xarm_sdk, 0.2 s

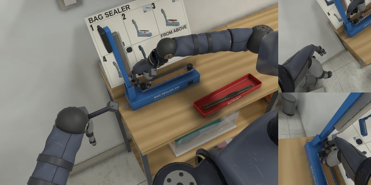R 579 95 89, 0 0 -100, 72 69 0, 20, tips 14 30 124, 24 65 125, 6 65 124, -10 40 65, -21 39 58. L 398 357 183, 0 0 -100, -100 0 0, 70, tips 15 -5 124, 24 -89 125, 7 -89 125, -10 -40 66, -21 -39 60. Base. Camera -74 310 810, 64 -19 -74, -41 -90 -12
right.set_servo_cartesian([579.4, 95.4, 88.9, -179.9, -0.2, 133.9])
right.set_gripper_position(179)
right.move_thumb(14.5, 30.2, 123.9)
right.move_index(23.7, 65.2, 124.9)
right.move_middle(6.3, 65.5, 124.3)
right.move_ring(-10.2, 40.0, 64.5)
right.move_little(-21.4, 39.3, 57.9)
left.set_servo_cartesian([398.1, 356.6, 183.4, 179.9, 0.0, -90.1])
left.set_gripper_position(616)
left.move_thumb(14.7, -4.6, 123.9)
left.move_index(23.8, -88.9, 125.1)
left.move_middle(6.6, -89.3, 125.0)
left.move_ring(-9.7, -40.2, 66.1)
left.move_little(-21.5, -38.8, 59.7)
base.move(0.0, 0.0, 0.0)

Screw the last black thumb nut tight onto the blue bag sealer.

right.set_servo_cartesian([579.6, 95.6, 88.8, -179.9, -0.2, 110.9])
right.set_gripper_position(39)
right.move_thumb(15.7, 38.0, 122.1)
right.move_index(23.0, 60.7, 124.1)
right.move_middle(6.2, 62.8, 124.0)
right.move_ring(-10.2, 40.0, 61.5)
right.move_little(-20.4, 40.3, 54.9)
left.set_servo_cartesian([398.1, 357.0, 183.6, 179.9, 0.0, -90.1])
left.set_gripper_position(617)
left.move_thumb(14.6, -4.5, 123.9)
left.move_index(23.7, -88.3, 125.1)
left.move_middle(6.6, -88.8, 125.0)
left.move_ring(-9.7, -39.9, 65.7)
left.move_little(-21.1, -38.9, 59.2)
